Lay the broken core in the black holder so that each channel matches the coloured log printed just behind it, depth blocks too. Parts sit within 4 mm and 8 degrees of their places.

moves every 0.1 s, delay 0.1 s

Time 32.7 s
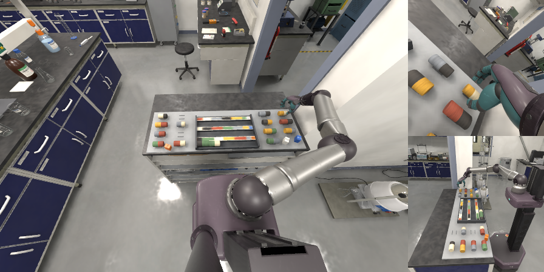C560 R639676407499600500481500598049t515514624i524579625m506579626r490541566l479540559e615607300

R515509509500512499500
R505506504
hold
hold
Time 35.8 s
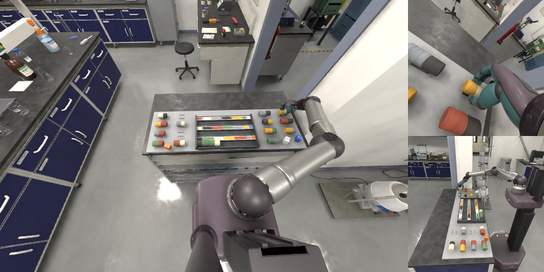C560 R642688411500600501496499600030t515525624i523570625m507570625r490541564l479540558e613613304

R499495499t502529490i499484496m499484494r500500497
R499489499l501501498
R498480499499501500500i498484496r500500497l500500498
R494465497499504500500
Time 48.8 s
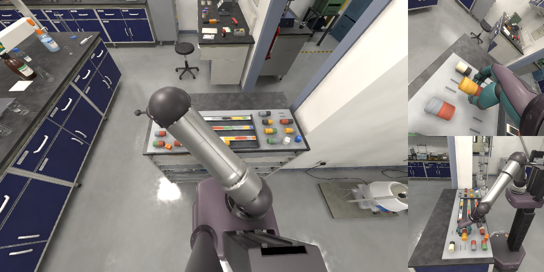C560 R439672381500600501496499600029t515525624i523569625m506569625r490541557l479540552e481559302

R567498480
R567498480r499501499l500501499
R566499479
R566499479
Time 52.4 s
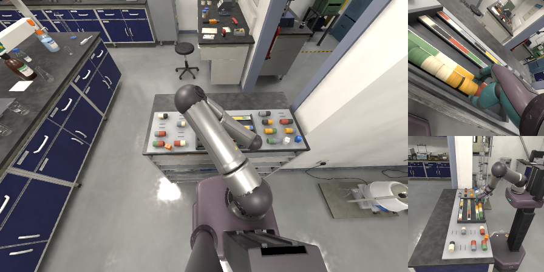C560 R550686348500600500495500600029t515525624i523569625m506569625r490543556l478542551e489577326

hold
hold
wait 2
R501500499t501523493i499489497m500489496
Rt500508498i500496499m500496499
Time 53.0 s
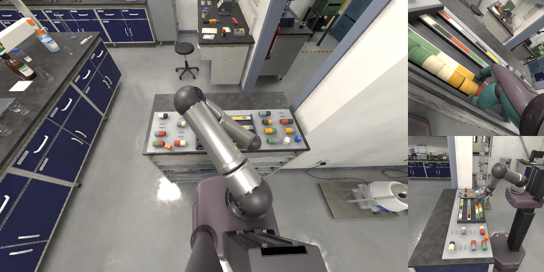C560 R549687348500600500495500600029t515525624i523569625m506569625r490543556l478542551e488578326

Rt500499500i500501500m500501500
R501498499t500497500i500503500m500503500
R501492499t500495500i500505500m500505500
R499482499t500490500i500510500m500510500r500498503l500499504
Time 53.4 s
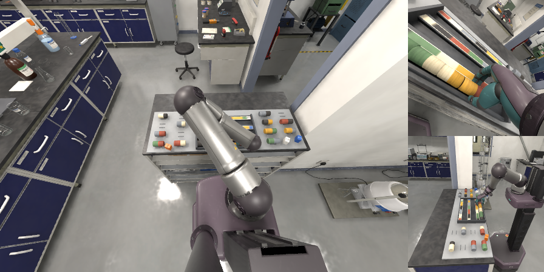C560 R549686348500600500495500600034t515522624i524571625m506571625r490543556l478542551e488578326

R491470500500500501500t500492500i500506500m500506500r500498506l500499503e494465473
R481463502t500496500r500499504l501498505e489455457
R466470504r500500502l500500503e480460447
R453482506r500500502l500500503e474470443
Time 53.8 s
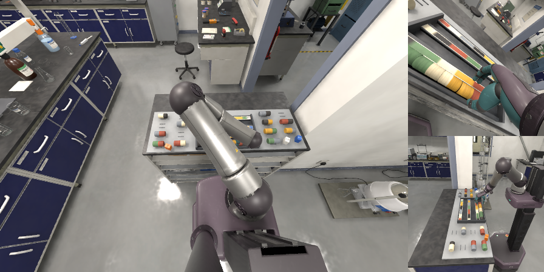C560 R546678348500600500495500600050t514514624i524579625m506579625r490541561l478540554e487568318

R442493508l500500503e472480442
R436498509r500500502l501500502e475484443
R433499509t501501500r500500502e480486445
R433499509r500500502l501500501e486488450
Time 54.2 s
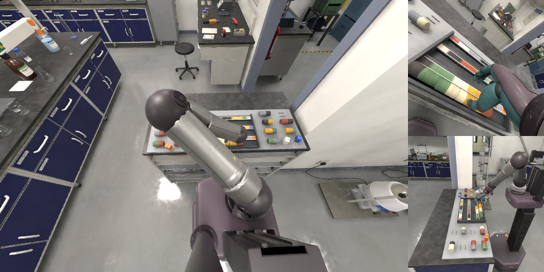C560 R528674351500600500495500600050t514514624i524579625m506579625r490541563l478540558e478559298

R433499509r500500502e492489457
R433499509l500499501e497490465
R433499509r500499501e500491473
R433499509500501500500e502492482
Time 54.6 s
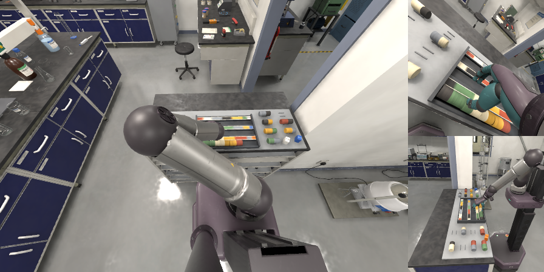C560 R504673355500600500495500600049t515515624i524579625m506579625r490541565l479540559e475555282

R433499509
R432499509
R432499510
R433499510
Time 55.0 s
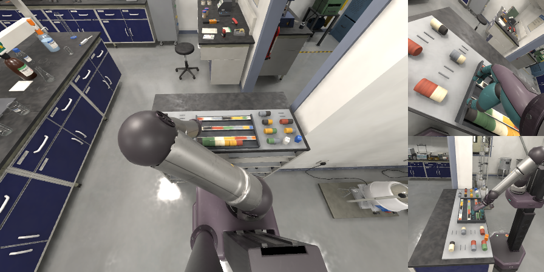C560 R480674358500600500496500600049t515515624i524579625m506579625r490540566l478539560e476552278

R434499510
R433499509
R434499509
R435500508
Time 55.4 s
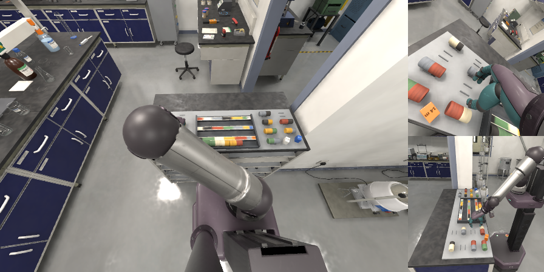C560 R456674362500600500496500600049t515515624i524579625m506579625r490540566l478539560e477553282

R443505507e488519515
R452509506e486522514
R468511504e488519510
R481509502
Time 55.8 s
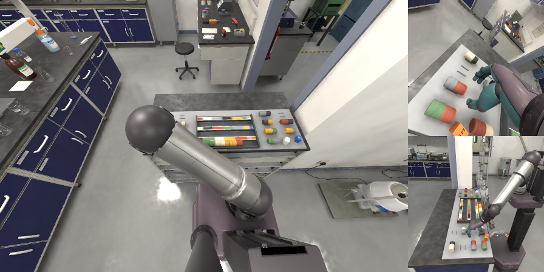C560 R435675364500600500496501600049t515515624i524579625m506579625r490540566l478539560e473559287

R493505500
hold
hold
hold
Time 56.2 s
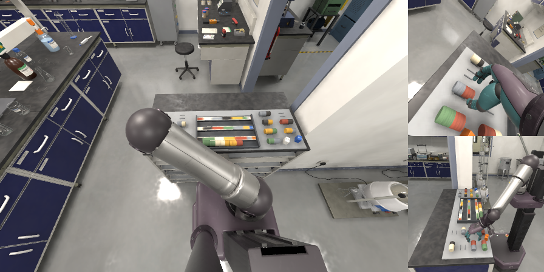C560 R430678365500600500496500600049t515515624i524579625m506579625r490540566l478539560e471562288

R499502500501500500500t500503500i500499500m500498500
R496505500t500510499i500495500m500495499r500500499l501500498
R494511500t500504500i500498500m500498500r500501500l501500500
R494517500t500510499i500494500m500495499r500501498l500500498
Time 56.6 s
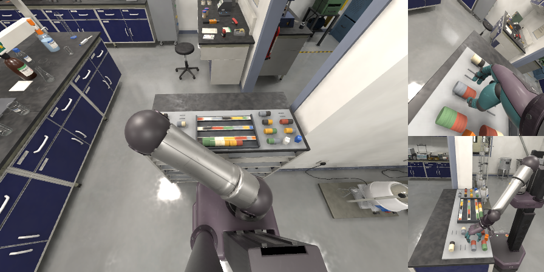C560 R429679365500600500496500600040t515521624i524576625m506576625r490540565l479539559e470564288

R497522500t500496500i500501500m500501500r500500501l500500501
R499522499
R500517499t500494501
R501511499
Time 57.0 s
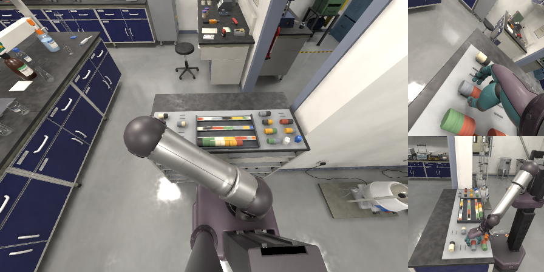C560 R427687366500600500496500600042t515519624i524576625m506576625r490540566l479539559e467569289

R501505499
hold
hold
hold
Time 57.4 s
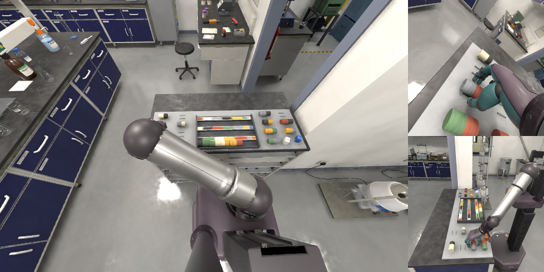C560 R427689366500600500496500600044t515518625i524577625m506576625r490540566l479539560e465572289

Rt500507500i500494500m500495501
Rt500513500i500488500m500489501
Ri500488500m500488500
Rt500506498i500499499m500499498r500500499l500500499
Rt501519494i499495497m500496496r500500497l500500498
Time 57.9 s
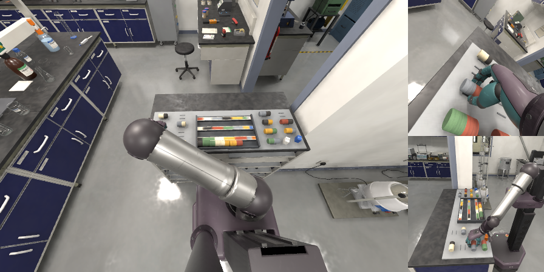C560 R427689366500600500496500600031t515523626i524569626m506569626r490540566l479539560e465572289

Rt503530489i498490496m499491495l501500497
R501497499t503528490i498487497m499487496r500500497
R501495499t503528490i498483496m499484495r500500497l501501497
R501489500r500500497
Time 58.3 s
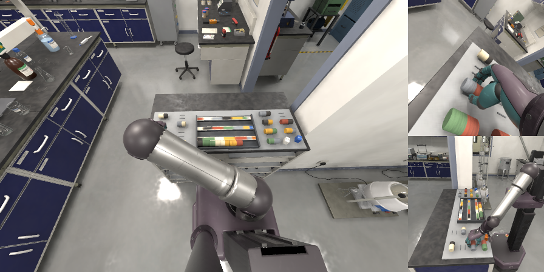C560 R427689365500600500496500600029t515527624i523572625m506571625r490540563l479539557e465572288

R502481499500501500500r500500497l500500498
R507465499500504500500r500501497l500500498
R515453497500509500500
R530458495500518500500r500501498l500501498
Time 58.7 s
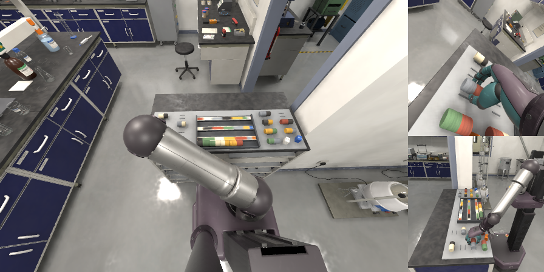C560 R429681365500600500499500600029t515526624i523570625m506571625r490541559l479540553e468567288

R544472493500527500500
R557488492500535500500m500486495r500501498e506489490
R563495492500540500500
R568498492500543500500r499501499l500501499
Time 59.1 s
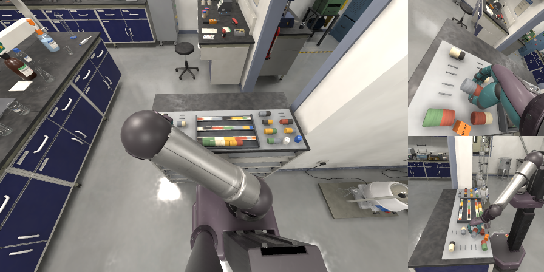C560 R444672364500600500532500595029t515526624i523570625m506571625r490542557l478541552e472559284

R570498491500544500500
R570499490500544499500
R571499490500544499500
R570499491499544500500
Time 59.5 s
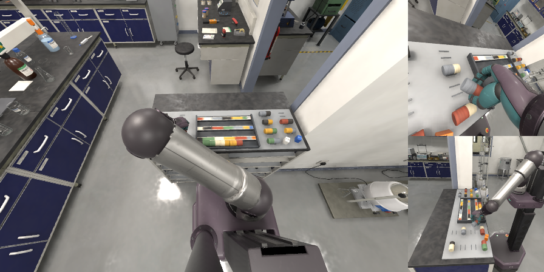C560 R467672361500600501575500566029t515526624i524570625m506571625r490542556l478542551e474557283

R570499491500544500500
R570499491500544500500
R570499490500544500500
R570499490499544500500
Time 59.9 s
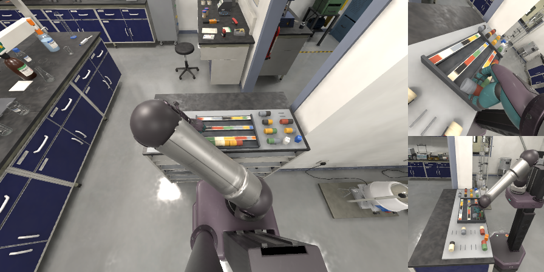C560 R492672358500600501598500519029t515526624i524570625m506571625r490542556l478542551e476556289

R570499491499543500500
R570499491499543500500
R570499491500543500500e524503537
R569499490500544500500e527504539
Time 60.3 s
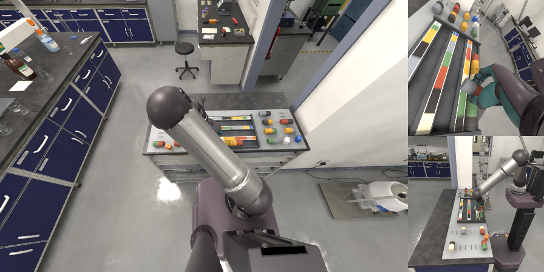C560 R516672355500600500594500466029t515526624i524570625m506571625r490542556l478542551e481557299

R569499490500543500500e530506540
R569499491500543500500e533508541
R570499491500543500500
R569499491500543500500
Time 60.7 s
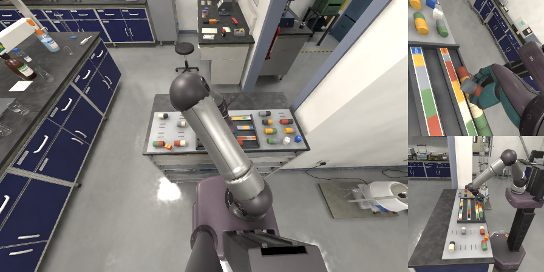C560 R540672353500600500564500423029t515526624i524570625m506571625r490542556l478542551e491558313

R568500490500542500500
R560504491500537500500
R551508492500531500500
R534510495500521500500
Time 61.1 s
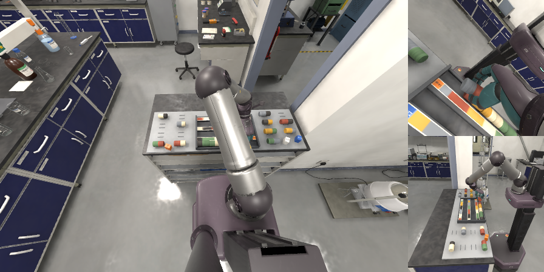C560 R562673350500600500520500402029t515526624i524570625m506571625r490542556l478542551e506563327

R520508497500513500500
R509504498
hold
hold
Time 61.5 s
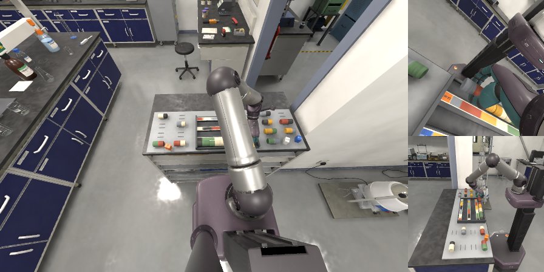C560 R569676349500600500504500400029t515526624i524570625m506571625r490542556l478542551e514567333

hold
hold
R500499499
R499500499
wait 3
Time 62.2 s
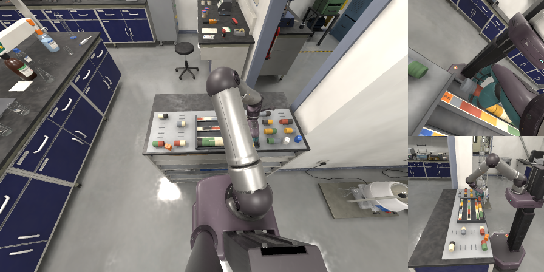C560 R569676349500600500504500400029t515526624i524570625m506571625r490542556l478542551e514568333

R501502499
R501506499500501501500
R501512499
R501517499
R500519499
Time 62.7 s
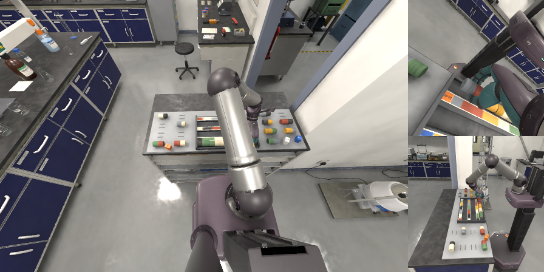C560 R569679349500600500503500400029t515526624i524570625m506571625r490542556l478542551e514569334

R500518499
R499514499
R498510498
R498505499
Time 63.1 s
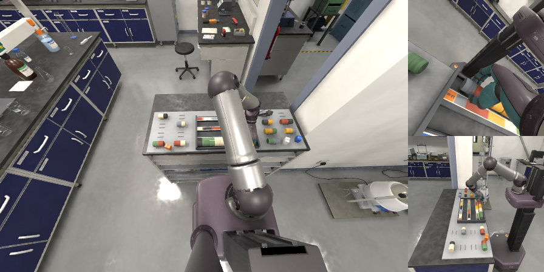C560 R569685349500600500503500400029t515526624i524570625m506571625r490542556l478542551e515573337

R498502499
hold
R500500499
hold
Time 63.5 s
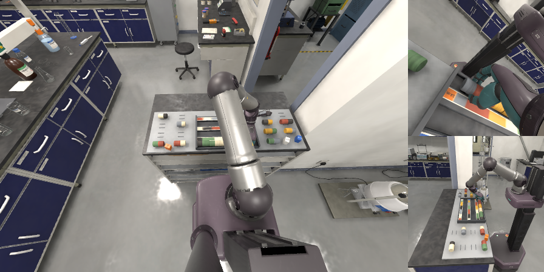C560 R568687349500600500503500400029t515526624i524570625m506571625r490542556l478542551e515574337

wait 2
Rt502522493i499488497m499489497
Rt501508498i500496499m500496499
Rt500499500i500501500m500501500
R500498499t500497500i500503500m500503500
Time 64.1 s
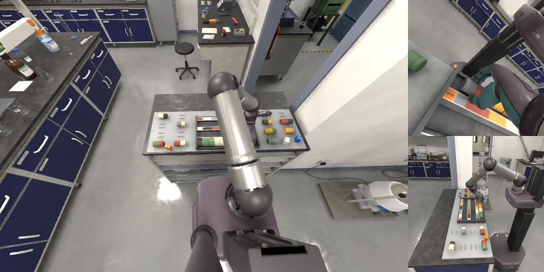C560 R568687349499600500503500400031t515525624i524571625m506571625r490542556l478542551e515574337

R500492499500499500500t500496500i500505500m500505500
R499483499500498499500t500489500i500509500m500509500r500500503l500499501
R493471499500493499500t500491500i500505500m500505500r500499504l501498505
R485464499500487500500t500495500r500498507l500499504
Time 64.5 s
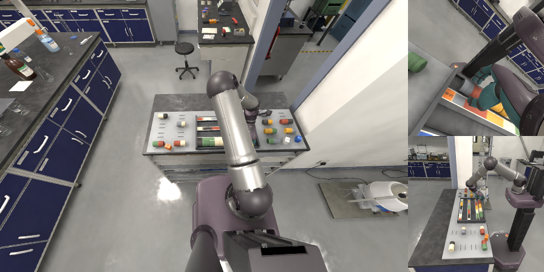C560 R568683349500600500505500400047t515517624i524579625m506579625r490542558l478541552e514573336

R472470498500476500500
R462482498500467500500r500499505l500500502
R452493499500459500500r500500502
R449498499500455500500r500500502
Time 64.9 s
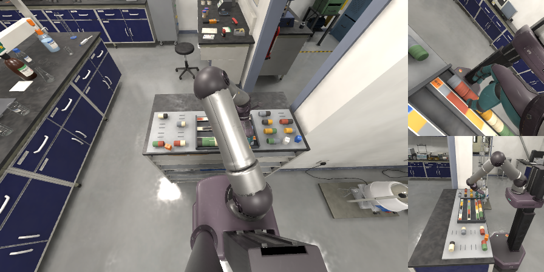C560 R557674349500600500535500406050t515514624i524579625m506579625r490540565l478540556e505563326

R447500498499454500500l501500502
R447500498500454500500
R447500498500453500500
R447499499500453500500l500500501
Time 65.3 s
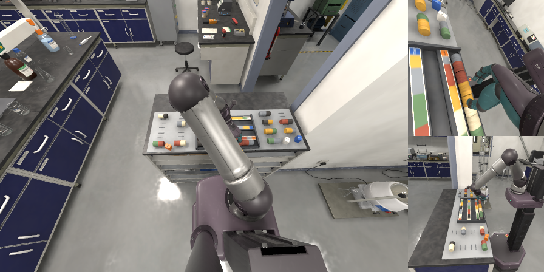C560 R539674349500600500579500439050t515514624i524579625m506579625r490540566l479540558e491558312

R447499499500453500500
R447500499500454500500l500499501
R447500498500454500500
R447500498500453500500e489491461
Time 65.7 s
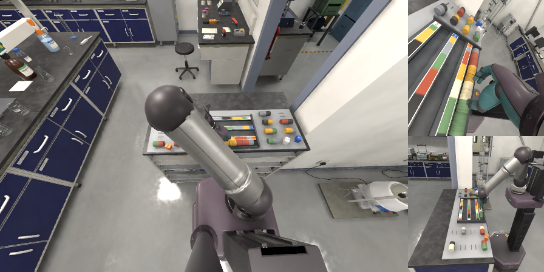C560 R520674349500600500600500492050t515514624i524579625m506579625r490540566l478539559e482553296

R446499498501453500500e492492463
R447499498501453501500e494493465
R447500498500454500500e494496467
R447500498500454500500
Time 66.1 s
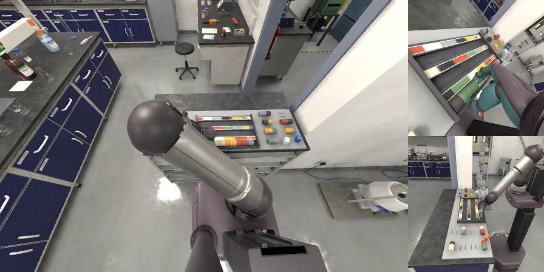C560 R501674348500600500588500548050t515514624i524579625m506579625r490540566l478539560e479551283

R447499498500453500500
R447499498500453501500
R448500498500454501500
R450501499500455501500
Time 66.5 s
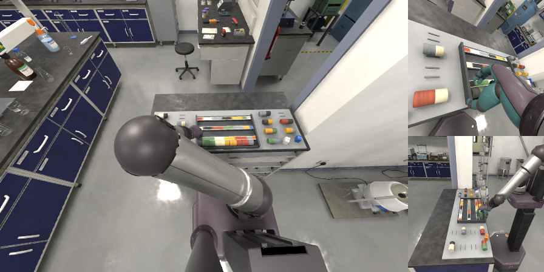C560 R482674348501600499548500588050t515514624i524579625m506579625r490540566l478539560e478550273

R456506499500460501500
R464510499501467501500
R476510499501478501500
R486508499501488501500
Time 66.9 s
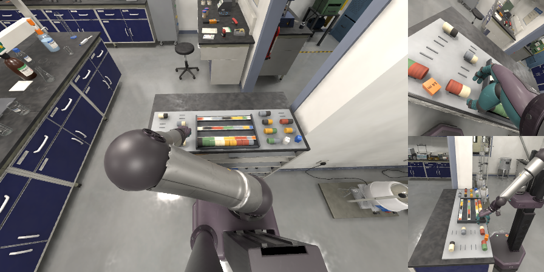C560 R467676347501600500503500600050t515514624i524579625m506579625r490540566l478539560e474553268

R495504500500495500500
R499502500
hold
hold
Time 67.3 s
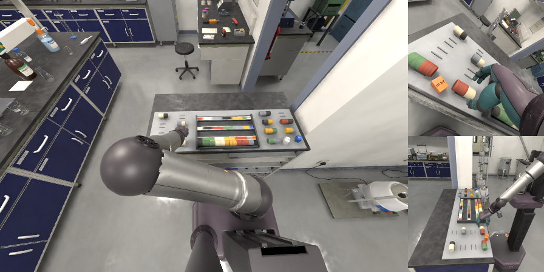C560 R464678347501600500495500600050t515514624i524579625m506579625r490540566l478539560e471556267

R499502500501500501500
R497505501t500507500i500497500m500497500r500500499l501500499
R495512502t500503500r501500500l501500500
R494517502500501501500t501508499i500496500m500496499r500500499l500500499
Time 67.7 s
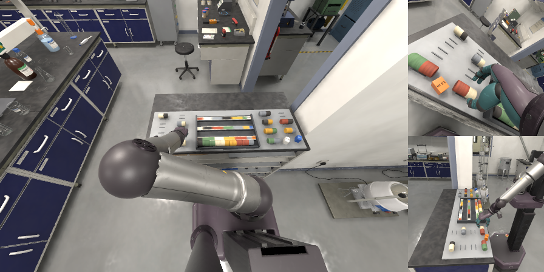C560 R463679348500600500496500600045t515518624i524577625m506578625r490540566l479539559e470557266

R496522501t500499500i500499500m500499500r500500501l500500501
R499522500
R501517500i500501500
R501511500
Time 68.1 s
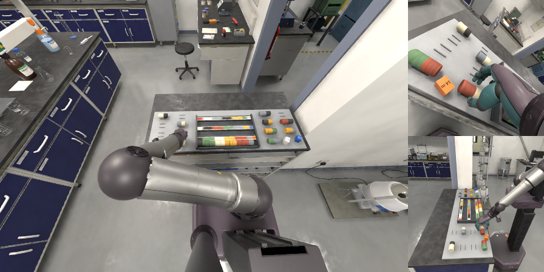C560 R462687348499600500496500600042t515518624i524576625m506576625r490540567l479539560e464565266

R501505500r500500499
hold
hold
hold
Rt500512500i500488500m500488500
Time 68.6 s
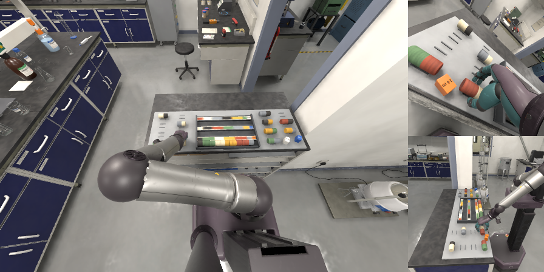C560 R461689348499600500496500600043t515518624i524576625m506576625r490540566l479539560e462569265

hold
Rt500505500i500495500m500496500
Rt501509498i499499499m500499498l500500499
Rt502521494i498494498m500493496r500500497l501500497
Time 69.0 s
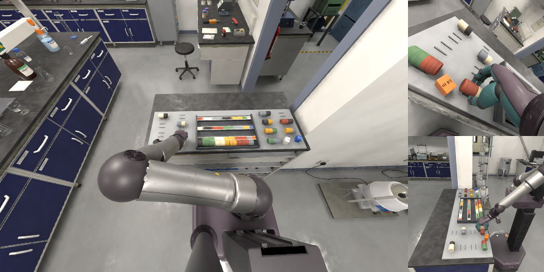C560 R461689348499600500496500600032t515522625i524569626m506569626r490540566l479539560e462569265

Rt503531489i498487496m499487494
R501498499t503528490r500500497l501501497
R501496499t503529489i498483495m499483494r500500497l501500497
R501489499t502529490r500500497l500500498
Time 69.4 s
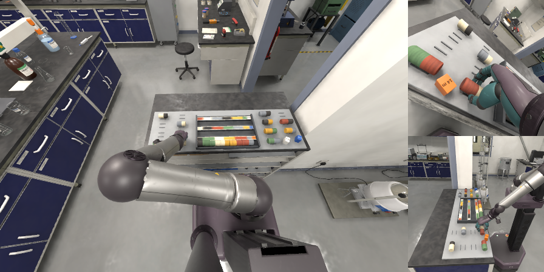C560 R462689348499600500496500600029t516526624i523570625m506570625r490540563l479539556e462569265

R502481500500500499500r500500497l500500498
R505467504
R510458509t502530489r500501497l500501498
R519464518
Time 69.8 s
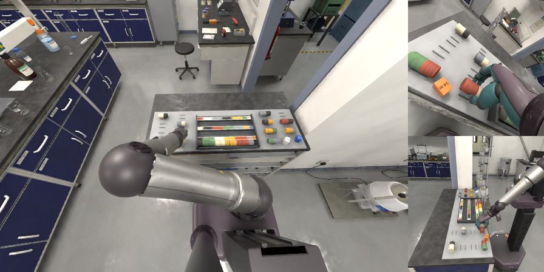C560 R462681349500600500496500600029t515525624i523570625m506569625r490540559l479539554e467562267

R528478528
R536491537r500501499l500501498
R541496543e508502539
R544498546e508505542
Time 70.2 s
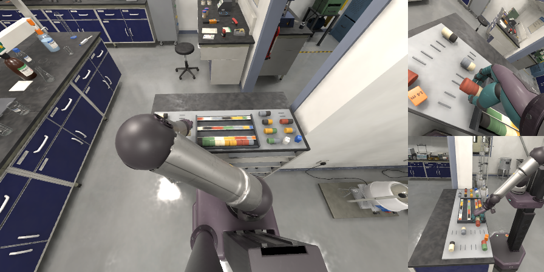C560 R472674359501600500496500600029t515525624i523570625m506569625r490541557l478541552e476552276

R545499546r499501499l500501500e512505545
R545499545e517504546
R544499544e521504545
R539501538e519507539
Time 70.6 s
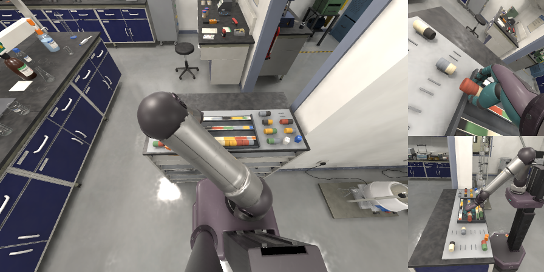C560 R487674376500600500496500600029t515525624i523570625m506569625r490542556l478542551e480554292

R531503531e514509532
R520504520e507509522
R512503511e503507513
R506501504e500505506
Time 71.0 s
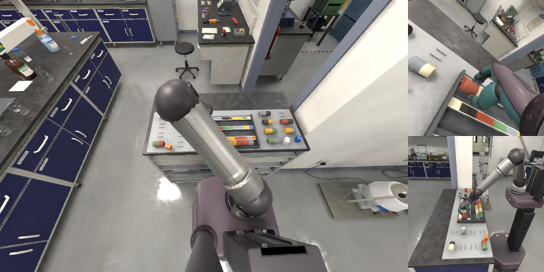C560 R496676386500600500496500600029t515525624i523570625m506569625r490542556l478542551e485556303

Rt501530489i499484495r500501499e500502502
hold
R501499499
hold
